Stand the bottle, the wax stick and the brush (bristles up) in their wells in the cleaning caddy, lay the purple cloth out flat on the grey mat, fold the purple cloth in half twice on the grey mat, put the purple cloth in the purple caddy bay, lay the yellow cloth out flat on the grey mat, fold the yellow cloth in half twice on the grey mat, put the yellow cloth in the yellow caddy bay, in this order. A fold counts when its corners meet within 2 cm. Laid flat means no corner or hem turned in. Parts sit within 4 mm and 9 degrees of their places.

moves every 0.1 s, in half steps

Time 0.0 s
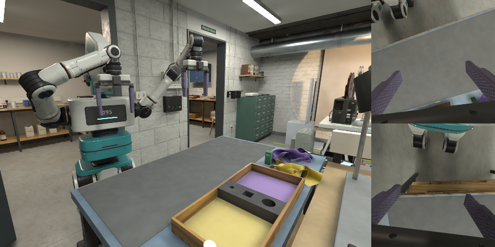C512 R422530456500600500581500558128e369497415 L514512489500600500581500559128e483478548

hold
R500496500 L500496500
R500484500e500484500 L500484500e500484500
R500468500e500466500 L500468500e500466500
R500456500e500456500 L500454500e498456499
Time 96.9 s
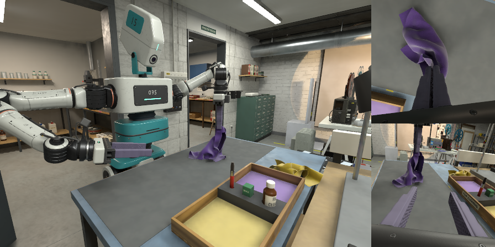C512 R467555405587517546547500412064e344511396 L544553474500600499533501594002e553475549

L516526521500472500500
L515526523500470500500
L514526521500472500500e505526519
L515526520501472498500e508534519
L516524521501472498500
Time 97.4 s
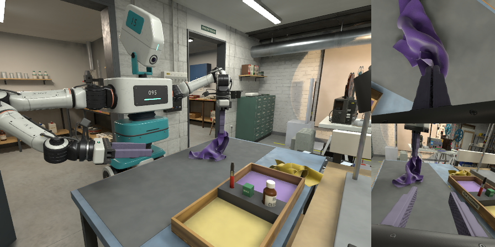C512 R467555405587517546547500412064e344511396 L548561481500600499503501600002e555483555

L516524521500472500500
L515524520500472500500
L515524520500472500500e504530521
L515522520500472500500
L513520519500472500500
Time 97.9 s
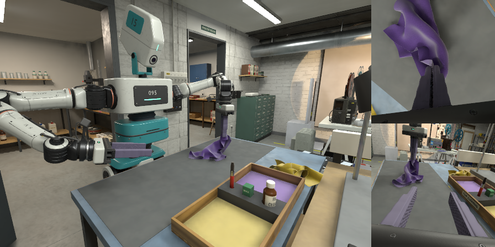C512 R467555405587517546547500412064e344511397 L552567486500600500479500598002e555490561

L513520516500472500500
L515522517500472500500
L516522518500472500500e499528520
L513520519500474500500
L512516517500476500500
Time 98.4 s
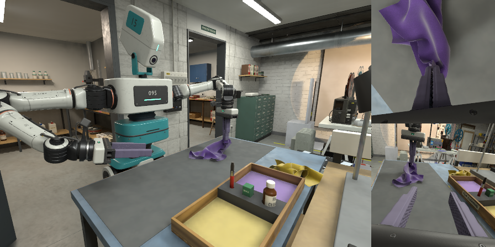C512 R467555405587517546547500412064e344512397 L557573491500600500452500588002e555495565

L510514513500478500500
L508512509501484498500
L505508507501492498500
L500504503500496500500
L500500500
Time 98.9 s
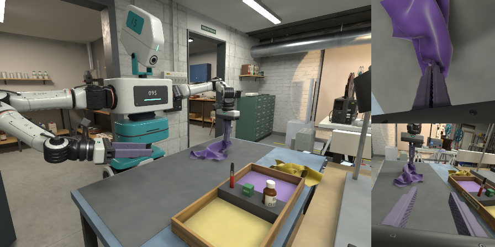C512 R467555405587517546547500412064e344512397 L558576494501600500441500581002e554497567

hold
hold
hold
L500500500500504500500
L502500501500508500500
L500500503500516500500
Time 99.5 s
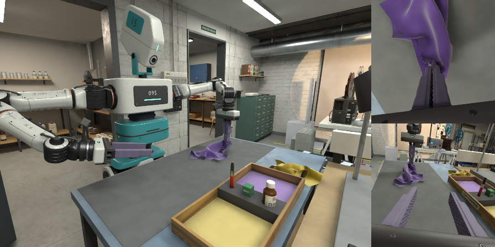C512 R467555405587517546547500412064e344512397 L558575494500600500443500582002e554497568

L500500503500524500500
L499498504500530500500
L499498504500532500500
L499498504500534500500
L499498504500534500500
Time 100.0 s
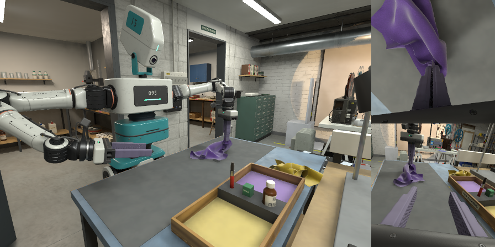C512 R467555405587517546547500412064e344512397 L558575495500600499469501595002e554498569

L499498504500534500500
L498498506500536500500e497496503
L498498506500536500500
L499498504500534500500
L499498504502534501500
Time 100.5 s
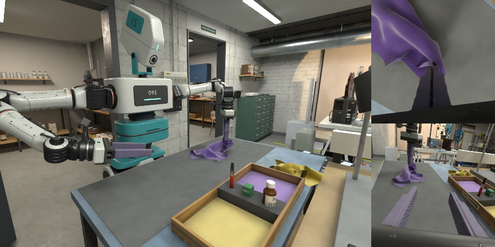C512 R467555405587517546547500412064e344511396 L558574496500600499502501600002e553498571

L497498503500534500500
L497498503500534500500
L499498504500536500500
L499498504500536500500
L498498506501534498500
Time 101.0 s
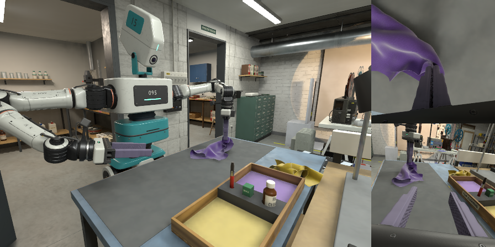C512 R467555405587517546547500412064e344511397 L558574497500600499535501594002e553499572

L498496506501534498500
L497496503500534500500
L497498503499534502500
L499498504500534500500e497496503
L498498506500536500500
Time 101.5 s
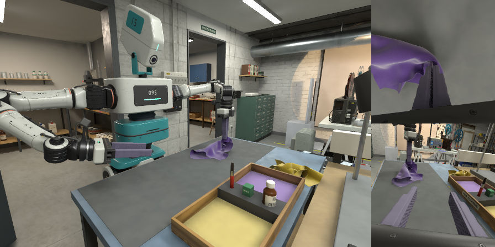C512 R467555405587517546547500412064e344511396 L557573499500600499564500577002e552500573

L497498503500536500500
L499502504500534500500
L501502506500534500500
L501500506500534500500
L499500507501534498500
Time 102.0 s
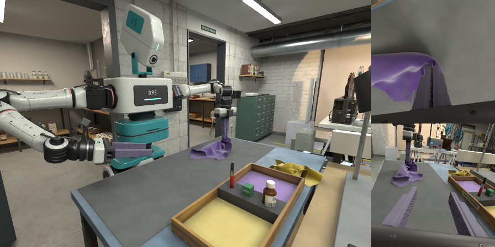C512 R467555405587517546547500412064e344511396 L557573500500600499586501551002e551501575

L499502507501536498500
L499502507500536500500
L499500507502534501500
L499500507500534500500
L499502507500534500500
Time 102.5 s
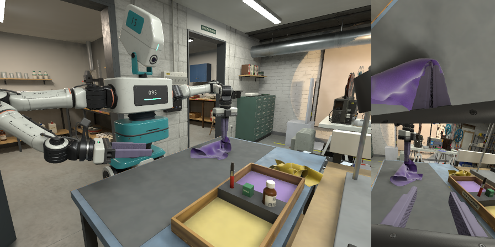C512 R467555405587517546547500412064e344511396 L557573502500600500598500520002e551502576

L499502507500534500500
L501500506500534500500e496496505
L501500506500534500500
L498500506500536500500
L497502507500536500500
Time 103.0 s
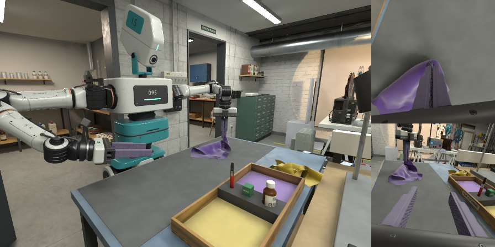C512 R467555405587517546547500412064e344511396 L557574503500600500599500486002e550502578

L499502507500534500500
L501500506500534500500
L501500506500534500500
L499502507500534500500
L499502507500534500500
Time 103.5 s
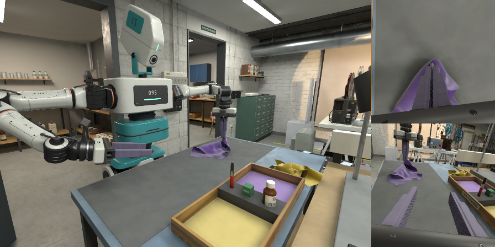C512 R467555405587517546547500412064e344511396 L556574505499600500589500454002e548504580

L498502506500534500500
L498500506500532500500
L498500506500526500500
L499502504500518500500
L499502502500512500500
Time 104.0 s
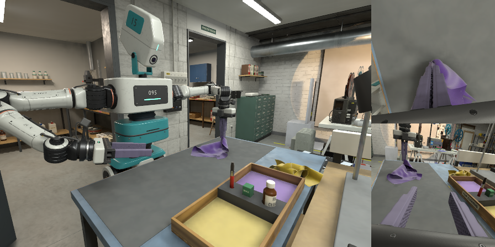C512 R467555405587517546547500412064e344511396 L556574507499600500575500433002e548505582

L500500500
hold
hold
L502504501
L502508501
L503516503
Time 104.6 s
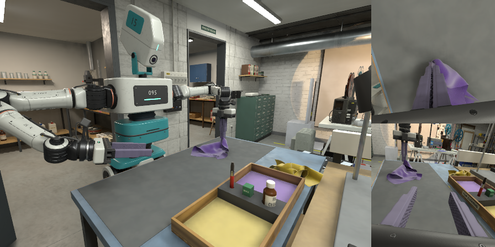C512 R467555405587517546547500412064e344511396 L556575507499600500572500431002e547505582

L506524505
L508534506
L506538508
L506534508
L506526505
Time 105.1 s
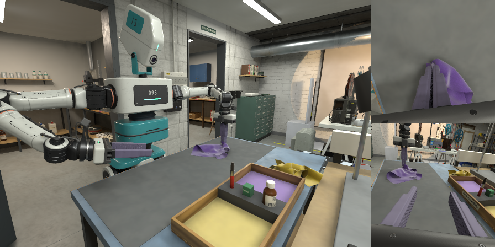C512 R467555405587517546547500412064e344511396 L558584509499600500572500431002e547507583

L503518503
L502512504
hold
L499506502
hold
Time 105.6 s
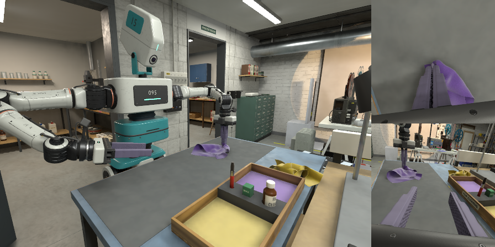C512 R467555405587517546547500412064e344511396 L559586509500600500572500431002e547508583

hold
hold
L500500500500500500500
hold
hold
hold
L500500500
hold
hold
hold
L500502500500500500533
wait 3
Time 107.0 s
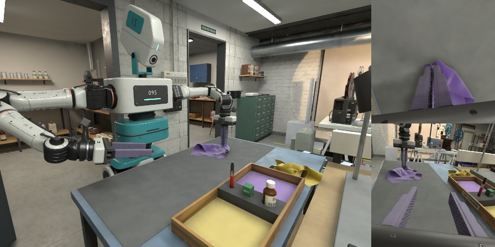C512 R467555405587517546547500412064e344511396 L559586509500600500572500431015e547508583

hold
hold
hold
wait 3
L502496501
L500490503
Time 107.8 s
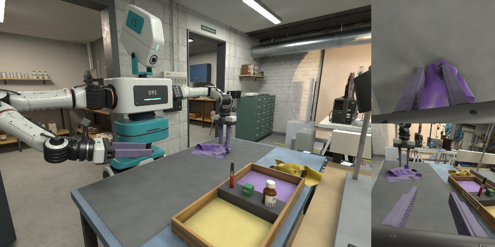C512 R467555405587517546547500412064e344511396 L559586509500600500572500431035e547508583

L499480502
L499468502
L502456501502502501500
L502452501502504501500
L501458496500510500500
